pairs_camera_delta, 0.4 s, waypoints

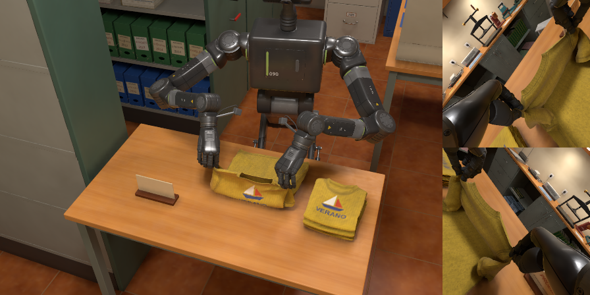R -26 62 1700, 1 79 61, 3 61 -79, 0, tips 13 47 121, 22 50 125, 3 46 124, -13 46 122, -28 49 109. L 214 119 1613, 6 80 59, 72 -44 53, 0, tips 11 -40 124, 22 -50 125, 3 -53 128, -13 -47 122, -28 -49 110. Base. Camera 1260, -5 -77 -64

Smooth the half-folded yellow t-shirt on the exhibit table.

R: position x=+0 y=+0 z=+1 rotation rx=+0.0 ry=+0.0 rz=+0.1 grip=+1 thumb thumb_x=+8 thumb_y=+33 thumb_z=-22 index index_x=-5 index_y=-27 index_z=-15 middle middle_x=+2 middle_y=-10 middle_z=-5 little little_x=+0 little_y=+0 little_z=+0 | L: position x=+0 y=+0 z=+1 rotation rx=+0.0 ry=+0.1 rz=-0.1 thumb thumb_x=+6 thumb_y=-23 thumb_z=-9 index index_x=-2 index_y=+14 index_z=-6 middle middle_x=+2 middle_y=+11 middle_z=-6 ring ring_x=+0 ring_y=-1 ring_z=+0
